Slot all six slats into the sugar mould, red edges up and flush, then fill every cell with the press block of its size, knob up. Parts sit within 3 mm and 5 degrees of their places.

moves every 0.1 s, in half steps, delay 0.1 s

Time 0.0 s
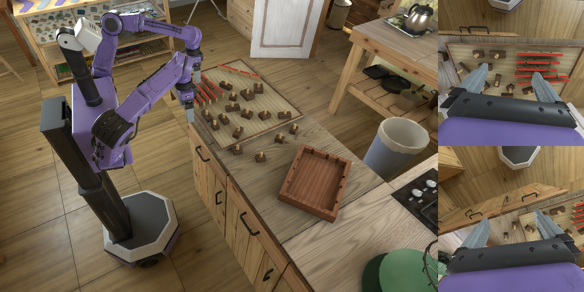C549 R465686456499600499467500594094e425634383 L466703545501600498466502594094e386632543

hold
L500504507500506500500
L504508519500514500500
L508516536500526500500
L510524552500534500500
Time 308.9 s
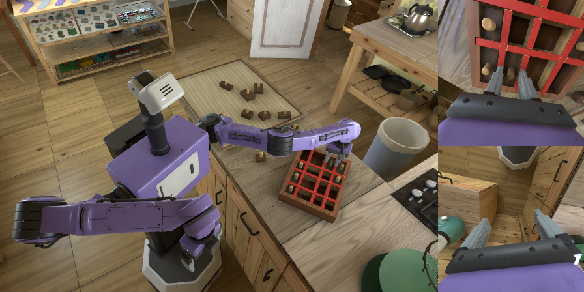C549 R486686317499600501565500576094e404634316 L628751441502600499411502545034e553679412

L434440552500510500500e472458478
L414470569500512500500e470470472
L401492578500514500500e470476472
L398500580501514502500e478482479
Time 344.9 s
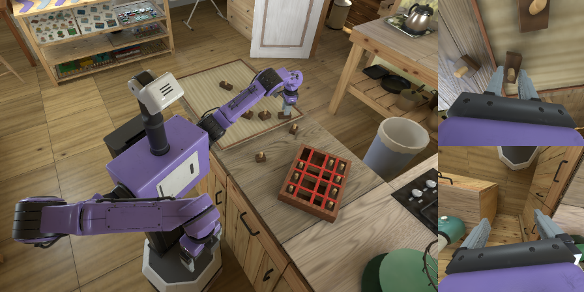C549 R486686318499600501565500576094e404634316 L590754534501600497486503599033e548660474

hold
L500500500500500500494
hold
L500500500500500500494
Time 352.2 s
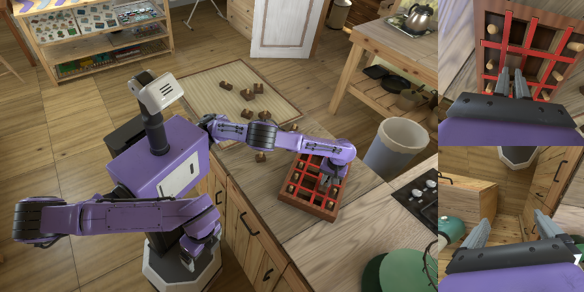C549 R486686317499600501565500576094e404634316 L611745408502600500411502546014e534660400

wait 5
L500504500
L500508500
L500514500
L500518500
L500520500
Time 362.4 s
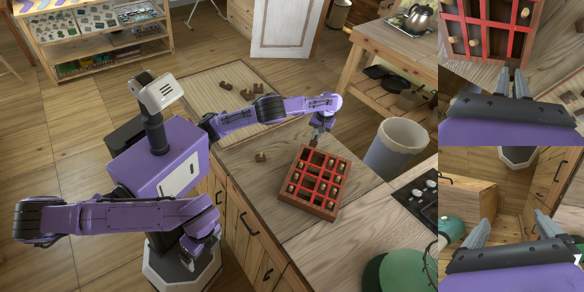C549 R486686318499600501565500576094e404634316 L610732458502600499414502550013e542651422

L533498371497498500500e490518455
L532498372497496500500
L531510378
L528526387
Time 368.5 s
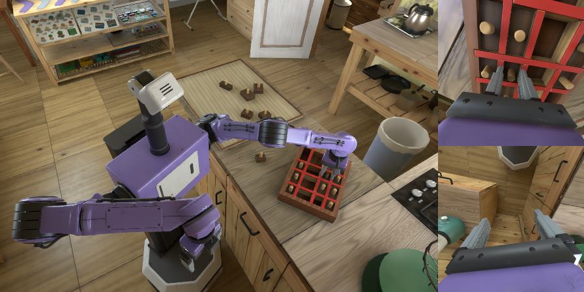C549 R486686317499600501565500576094e404634316 L619753424502600499412502548033e545665408

L500444500
L500418500e481468504
L500418500
L500440500
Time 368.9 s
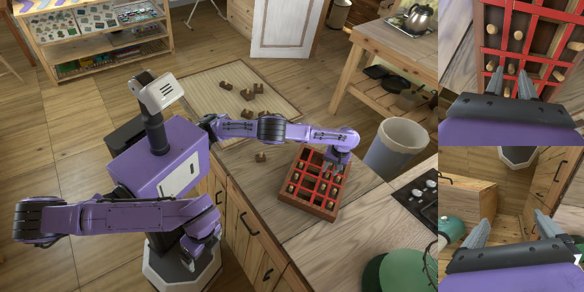C549 R486686317499600501565500576094e404634316 L619746424502600498412503548033e543662409

L500470500
hold
hold
hold
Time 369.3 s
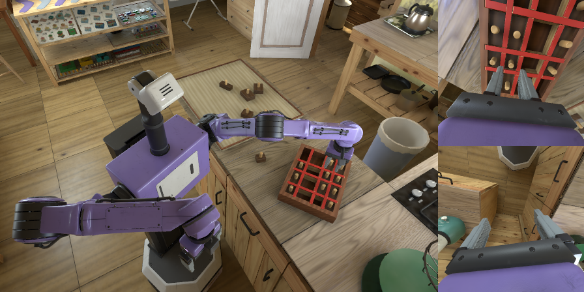C549 R486686317499600501565500576094e404634316 L619738424502600498412503548033e542659409

hold
B500500509
B500500524
B500500541
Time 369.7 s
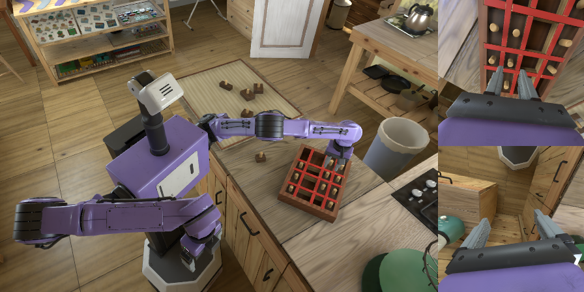C549 R487686318499600501564500577094e404634316 L619738426502600499411502546033e542659410

R503500505 L502502506 B500500555
L500502507 B500500566
R502500503 B500500571
R501498502 B500500571
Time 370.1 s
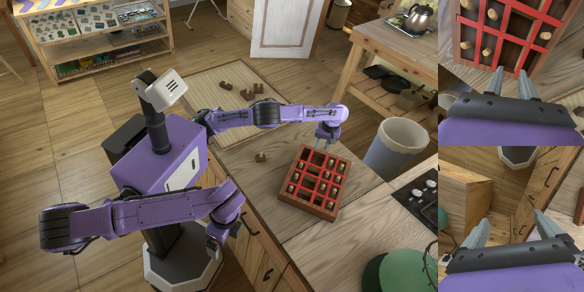C549 R502686328499600501550500586094e418634312 L614738456502600499405502531033e541659425

L498498501 B500500567
B500500558
B500500544
L500500497 B500500528
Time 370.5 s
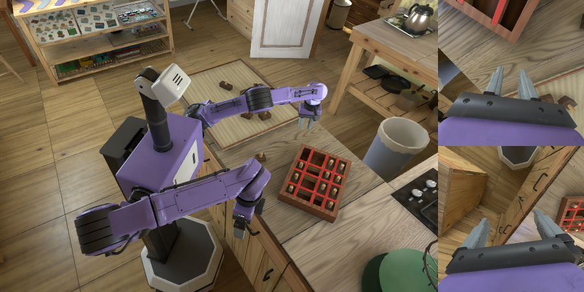C549 R517686341499600500534500594094e438634310 L603738488502600499401503514033e536659445

R498500497 L501498494
R495502493 L501498492
hold
R498500497
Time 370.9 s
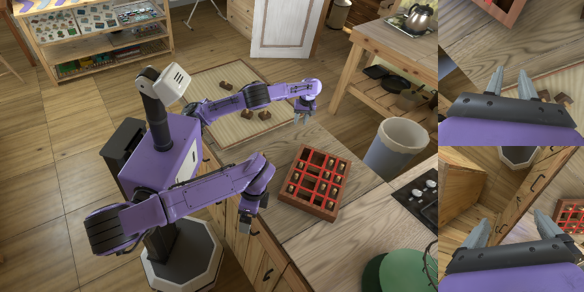C549 R519686343499600500531500595094e443634310 L600738493502600499401503510033e534659450

hold
hold
hold
hold
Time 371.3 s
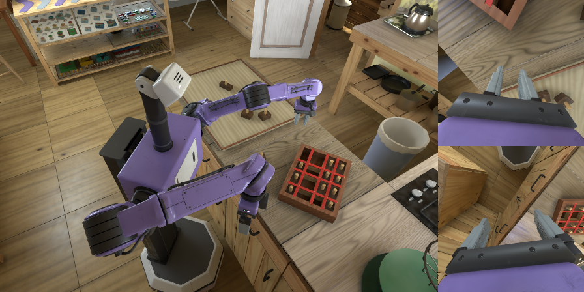C549 R518686343499600500531500595094e443634310 L600738492502600499401502510033e534659449

L498500501500502500500
L488500511500508500500
L479500525500516500500
L463500541500528500500
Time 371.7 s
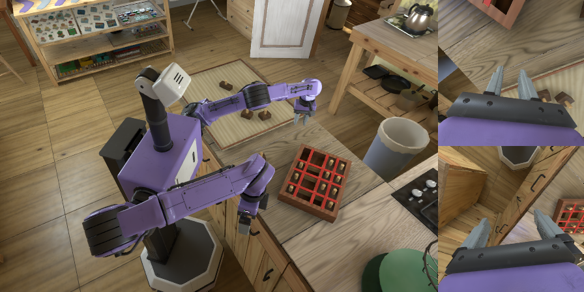C549 R518686343499600500531500595094e442634310 L599738493502600499401502513033e534659449

L451500552500536500500
L444502559500542500500
L444504562500542500500e491482519
L443504561500544500500
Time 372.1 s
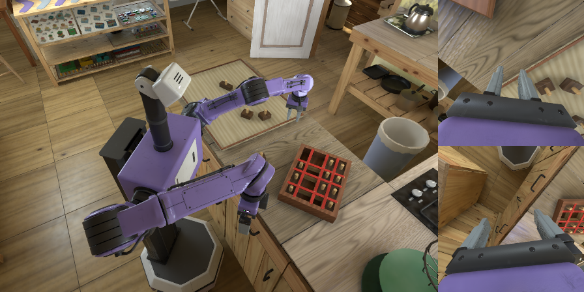C549 R518686343499600500531500595094e443634310 L591738502502600499406503534033e532655452

L443502561500544500500
L441502559500544500500
L443502558501544502500
L443502558501542502500
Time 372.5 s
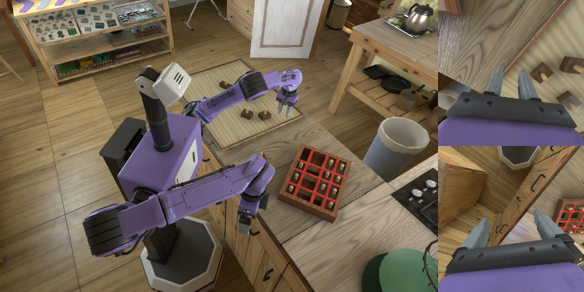C549 R518686343499600500531500595094e443634310 L581739513502600498418503557033e531652456

L444500559503542500500e489486530
L443502561500544500500e489486533
L443504561500544500500
L443514561500544500500
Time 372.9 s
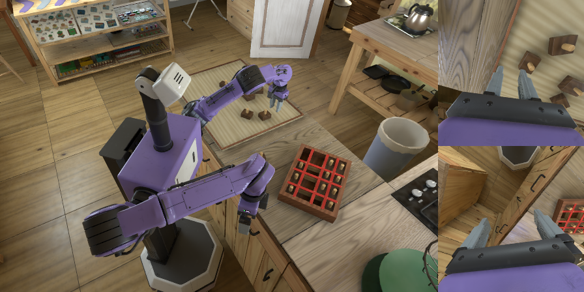C549 R518686343499600500531500595094e443634310 L570739524502600498435503576033e529649462

L446524556500540500500
L462538539500528500500
L481544521
L496534508
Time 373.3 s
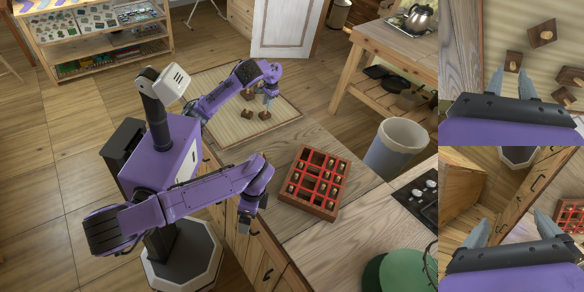C549 R518686343499600500531500595094e443634310 L562743532501600497452503588033e527648470

hold
hold
hold
hold
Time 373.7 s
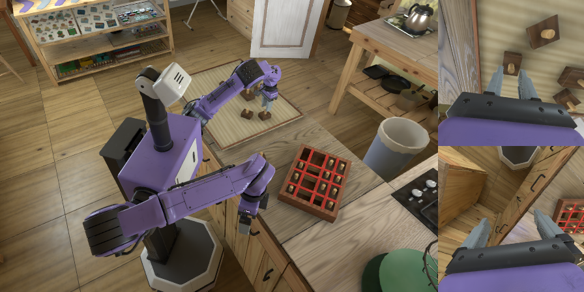C549 R518686343499600500531500595094e443634310 L562747533501600497454503589033e528649471

hold
hold
hold
hold
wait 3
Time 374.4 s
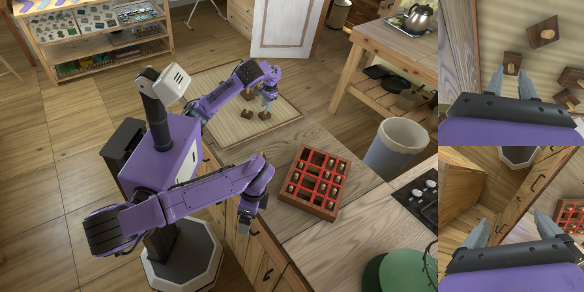C549 R518686343499600500531500595094e443634310 L562747533501600497454503589033e528649471

L500504500
L499510498
L497520500
L497524500
L498528501e511514502
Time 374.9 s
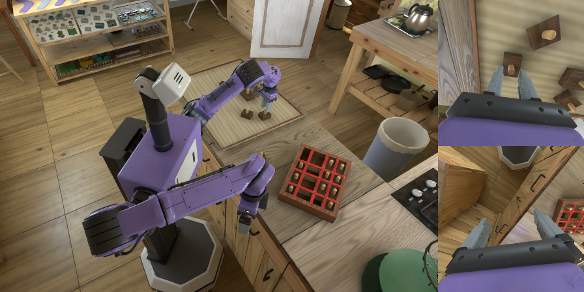C549 R518686343499600500531500595094e443634310 L562749533501600497454503589033e529650472

L500528500
L500524500
L500518500
hold
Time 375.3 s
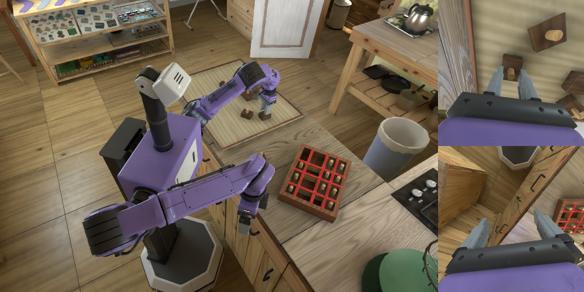C549 R518686343499600500531500595094e443634310 L562754533501600497454503589033e531652472

hold
hold
hold
L500500500500500500494
hold
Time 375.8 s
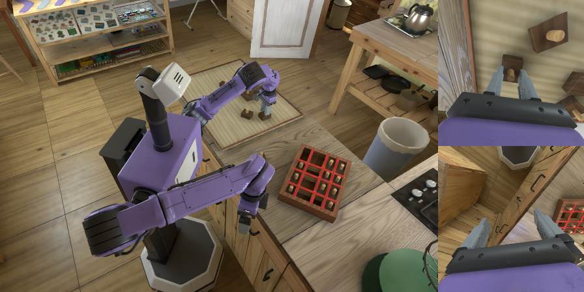C549 R518686343499600500531500595094e443634310 L561755533501600497454503589033e531652473

L500500500500500500494
hold
L500500500500500500494
hold
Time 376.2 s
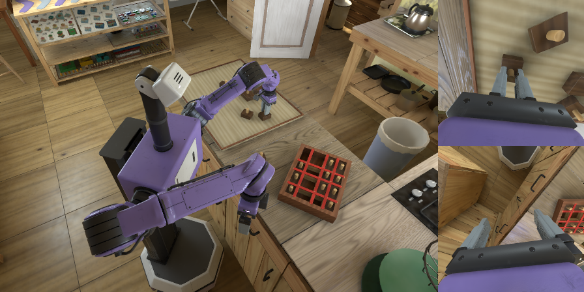C549 R518686343499600500531500595094e443634310 L561755533501600497454503589015e531653473

L500500500500500500495
hold
hold
hold
L500500500500500500495
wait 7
L500474500
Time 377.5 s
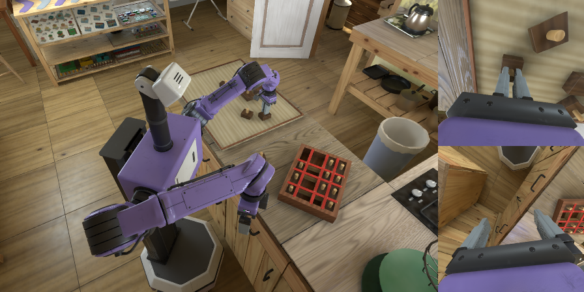C549 R518686343499600500531500595094e443634310 L561755533501600497454503589014e531653473

L500446500
L499412498
L499394491500502500500e468460469
L510400466500510500500
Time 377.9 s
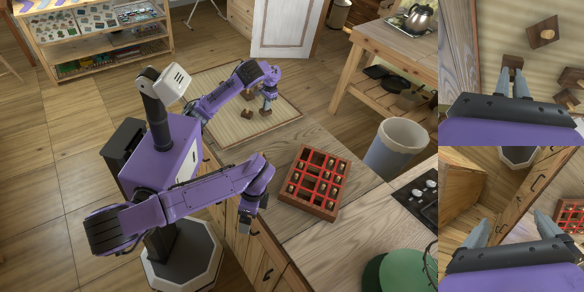C549 R519686343499600500531500595094e443634310 L562747534501600497454503589014e528649471

L525422435500518500500
L542456404500526500500
L550480388500530500500
L553496381500534500500e490498431
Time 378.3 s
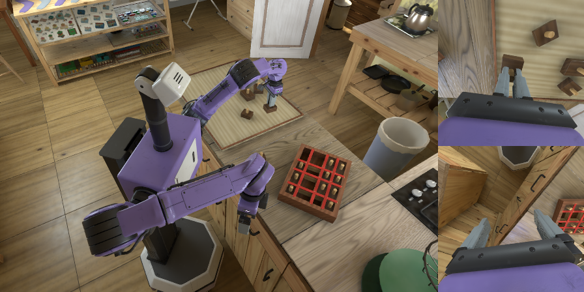C549 R518686343499600500531500595094e443634310 L566733522501600498464503593014e523643462

L553500378498534501500
L552500380498534501500
L551500378498534501500
L552498377500534500500
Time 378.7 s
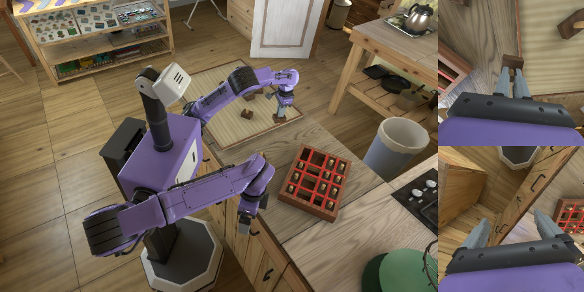C549 R518686343499600500531500595094e443634310 L575732502500600498483502599014e521643451

L554498376500532500500e493510449
L555498377499532498500e495514452
L553498378497534500500e499518457
L553500378497534500500e499512474
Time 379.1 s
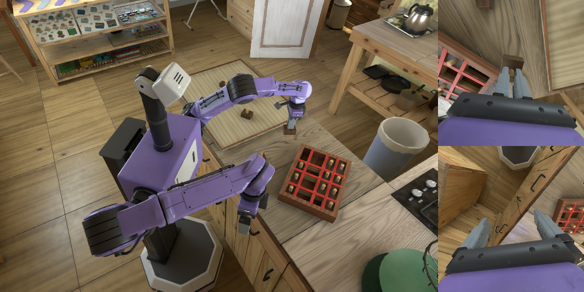C549 R518686343499600500531500595094e443634310 L584732481500600498503502600014e520645442

L552500377500534500500e501508484
L552500380500534500500e505506497
L550498381500534500500e510510500
L552498380497534500500e518520494
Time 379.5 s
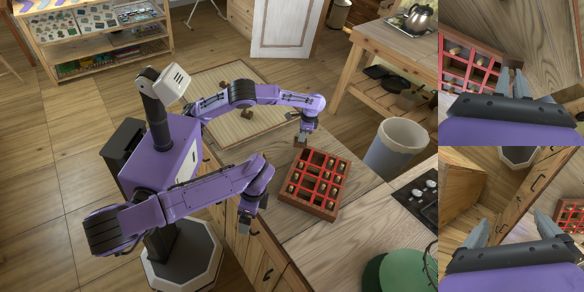C549 R518686343499600500531500595094e443634310 L593732461499600498523502597014e520647438

L553500378497532500500
L551512382499530498500
L545526394499528498500
L529542427499520498500
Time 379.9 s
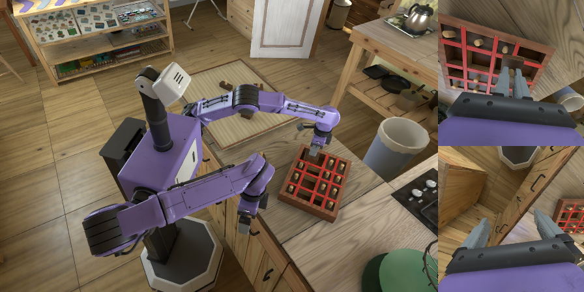C549 R518686343499600500531500595094e443634310 L602733440498600498542502591014e523651436

L516548464
L506538491
hold
hold
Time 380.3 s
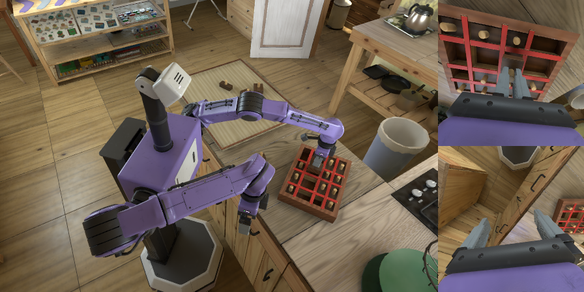C549 R518686343499600500531500595094e443634310 L605740434499600498548503588014e527657434

hold
hold
hold
hold
hold
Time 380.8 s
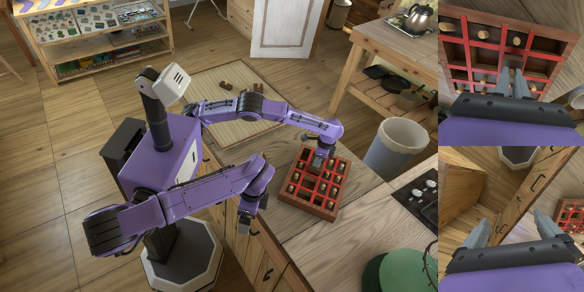C549 R518686343499600500531500595094e443634310 L605740434499600498547503588014e527658434

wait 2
L498502501
L498504501
L498508501
L498510501
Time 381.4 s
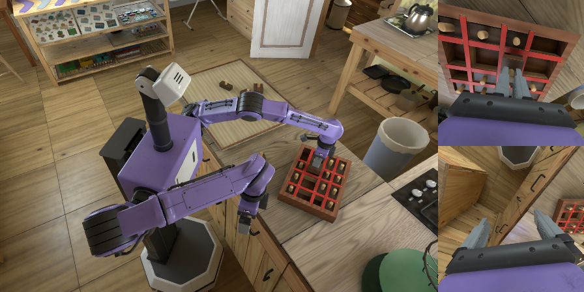C549 R518686343499600500531500595094e443634310 L605741434499600498547503588014e527658434

L498512501
L500512500
L500512500
L501512502
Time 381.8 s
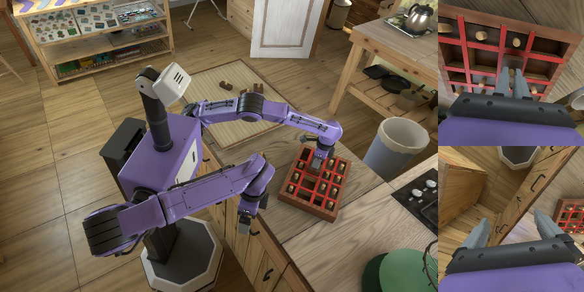C549 R518686343499600500531500595094e443634310 L605743434499600498548503588014e528658434

L501510502
L500508500
hold
hold
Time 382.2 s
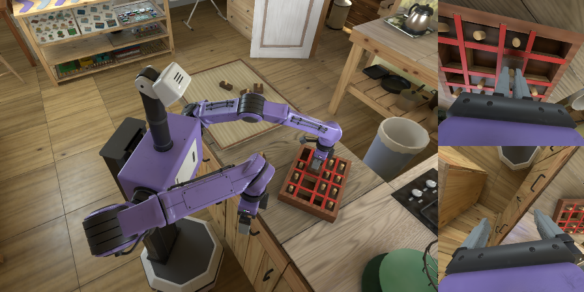C549 R518686343499600500531500595094e443634310 L605745434499600498547503588014e528659434

hold
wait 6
L500504500
L500508500
L500514500
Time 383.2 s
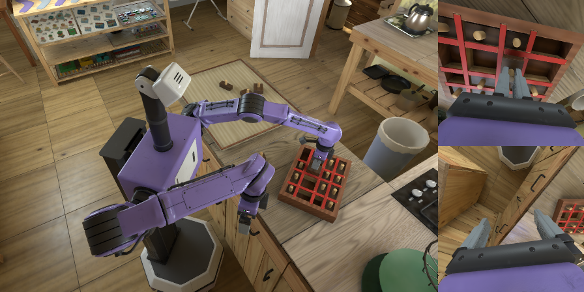C549 R518686343499600500531500595094e443634310 L605745434499600498547503588014e528659434

L500518500
L500520500
L498520501
L498520501
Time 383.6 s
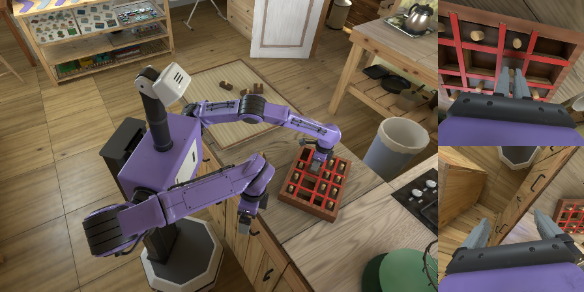C549 R518686343499600500531500595094e443634310 L605748434499600498547503588014e529661434

L498520501
L500516500
L500512500
L500506500
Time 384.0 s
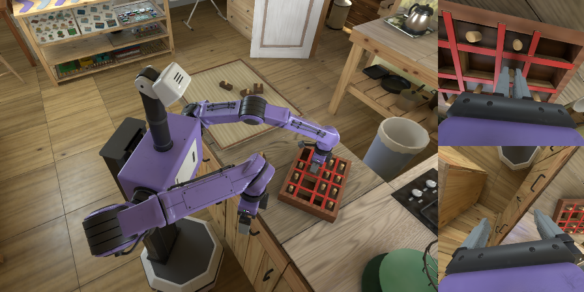C549 R518686343499600500531500595094e443634310 L605752434499600498547503588014e530662434

hold
hold
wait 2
L500500500500500500520
hold
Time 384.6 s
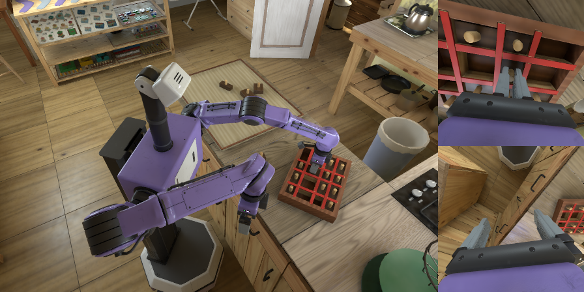C549 R518686343499600500531500595094e443634310 L605752434499600498547503588014e530662433

hold
hold
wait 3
L500476500e492494496
L496450501500502500500e484478499
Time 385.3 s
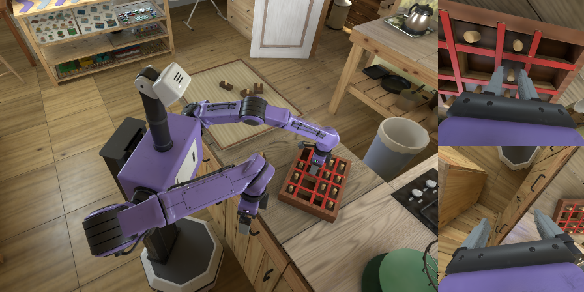C549 R518686343499600500531500595094e443634310 L605752434499600498547503588034e530662433

L478426511500510500500e469448512
L453424521500520500500e454426518
L426446533500530500500e443414526
L406474540500538500500e436416528
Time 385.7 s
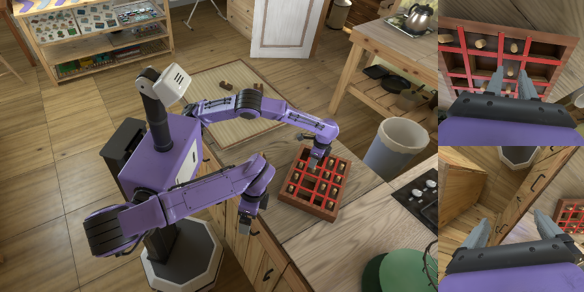C549 R518686343499600500531500595094e443634310 L600741436499600498553502584034e526655435

L396494544501542502500
L396500547501544502500
L396500550501546502500
L394500551500546503500
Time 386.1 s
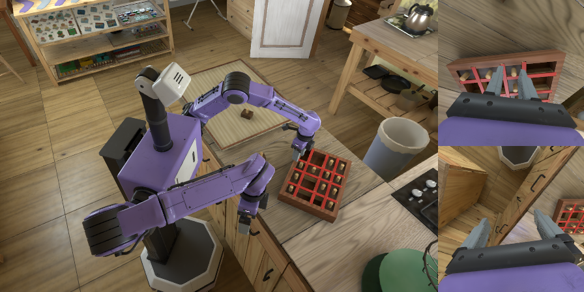C549 R518686343499600500531500595094e443634310 L584739444499600498572502569034e514642439

L394500551500546503500
L393500549500544503500
L394500548501546502500e429462531
L396504547501544502500e430468523
